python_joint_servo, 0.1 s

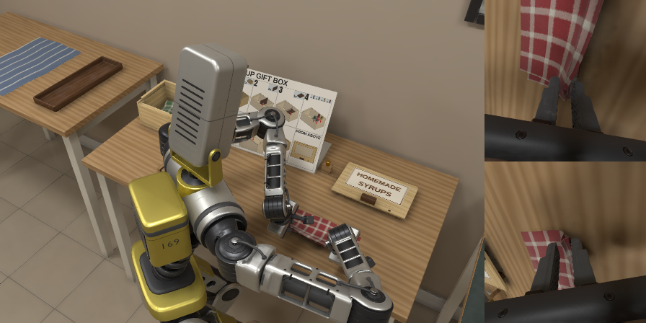R joints 94 55 -116 123 -124 47 -42, 436 -156 25, 42 28 -87, -73 -47 -50, 16. L joints 88 0 -108 115 65 -101 61, 327 6 26, 42 27 -86, -72 -47 -50, 16. Torso joints 351. Base. Camera -191 -792 1150, 30 68 -67, 91 -41 0
right.servo_j([1.644, 0.968, -2.030, 2.144, -2.165, 0.817, -0.728])
right.gripper.move(0.016)
left.servo_j([1.528, 0.005, -1.887, 2.014, 1.132, -1.765, 1.056])
left.gripper.move(0.016)
torso.move(0.351)
base.move(0.000, 0.000, 0.000)

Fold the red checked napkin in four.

right.servo_j([1.656, 0.972, -2.027, 2.149, -2.148, 0.823, -0.737])
right.gripper.move(0.012)
left.servo_j([1.554, 0.001, -1.892, 2.018, 1.152, -1.748, 1.062])
torso.move(0.348)
